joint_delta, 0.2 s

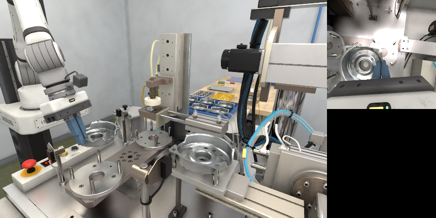R joints 17 28 109 20 28 -46, 609 -135 1065, 32 7 -94, 21 -98 0, 3. Torso joints 612. Camera 1045 -386 1316, -53 78 -34, 83 56 0

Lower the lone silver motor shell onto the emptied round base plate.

R524555426496521490497
